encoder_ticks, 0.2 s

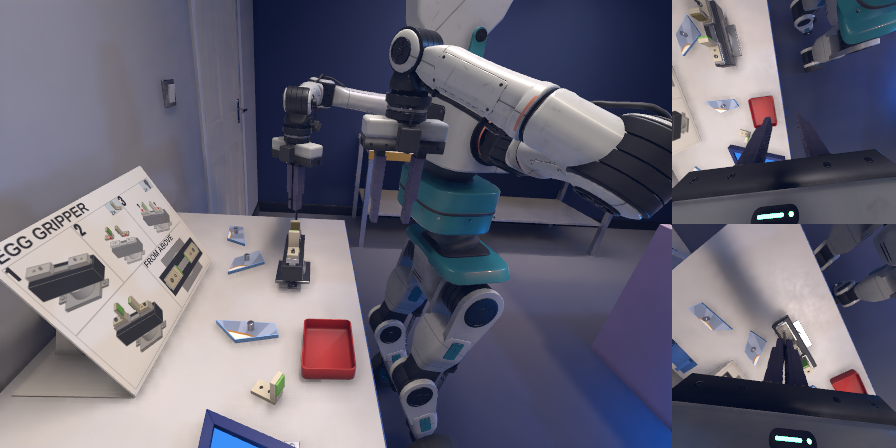R joints 96 17 -92 92 -84 89 -147, 449 -27 180, 1 0 -100, -68 74 0, 4. L joints 107 70 -78 130 -67 107 -34, 309 277 286, 0 0 -100, -99 14 0, 46. Torso joints 384. Base. Camera 526 782 517, -21 -88 -43, -98 20 8
3143,2239,999,3094,1088,3063,370,4,3270,2845,1155,3526,1289,3264,1661,46,384,0,0,2048

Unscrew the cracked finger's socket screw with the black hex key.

3144,2240,999,3095,1089,3063,372,0,3271,2845,1155,3526,1289,3264,1661,46,384,0,0,2048
